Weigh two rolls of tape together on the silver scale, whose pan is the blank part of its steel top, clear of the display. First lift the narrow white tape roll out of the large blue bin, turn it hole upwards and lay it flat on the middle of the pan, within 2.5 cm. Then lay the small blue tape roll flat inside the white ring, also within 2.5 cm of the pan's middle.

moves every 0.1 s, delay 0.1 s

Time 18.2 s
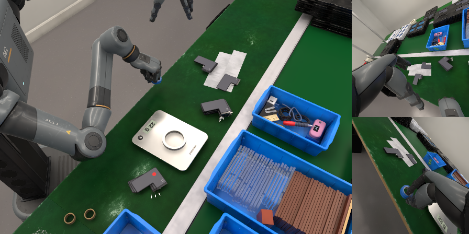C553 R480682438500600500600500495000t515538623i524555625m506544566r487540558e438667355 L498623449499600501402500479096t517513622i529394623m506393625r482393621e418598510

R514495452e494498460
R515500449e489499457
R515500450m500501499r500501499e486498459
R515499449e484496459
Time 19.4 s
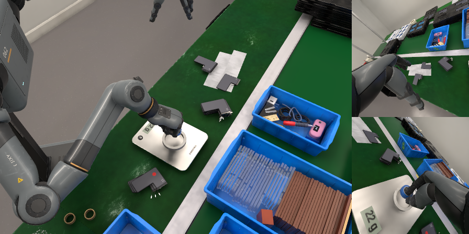C553 R498684378500600499600500495000t515539623i524555625m506545563r487542557e418663312 L498623449499600501402500479096t517513622i529394623m506393625r482393621e418598510

hold
R500500500
hold
hold
R499504500501500499500
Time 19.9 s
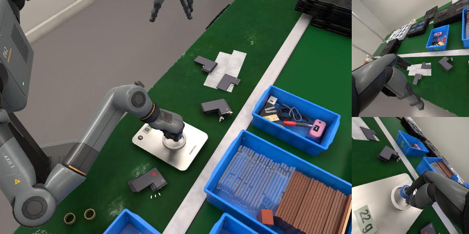C553 R499685377500600499600500495000t515539623i524555625m506545563r487542557e417663312 L498623449499600501402500479096t517513622i529394623m506393625r482393621e418598510

R499509501502500498500t505511496r500501500
R499510501
R499509501501500499500
R499508500
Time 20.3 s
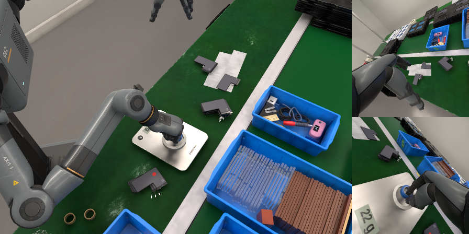C553 R498689377502600501600498495000t516538623i524555625m506545563r486543557e415665311 L498623449499600501402500479096t517513622i529394623m506393625r482393621e418598510

R500507500
R500506501
R500504501
hold
